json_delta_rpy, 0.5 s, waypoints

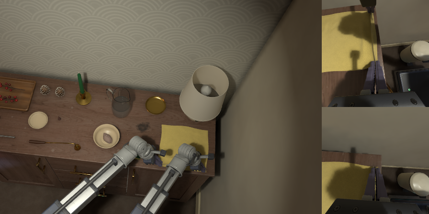R 535 -559 19, -1 -49 -87, -100 3 0, 2. L 540 -349 19, -1 -49 -87, -100 3 0, 2. Camera 41 -225 1599, 45 -6 -89, 9 -99 11

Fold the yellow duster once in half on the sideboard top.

{"right": {"position": {"x": -12.8, "y": 1.5, "z": 10.9}, "rotation": {"roll": -4.4, "pitch": -3.9, "yaw": 1.5}, "grip": 0.00}, "left": {"position": {"x": -12.9, "y": 1.1, "z": 10.7}, "rotation": {"roll": -4.3, "pitch": -3.9, "yaw": 1.3}, "grip": 0.05}}
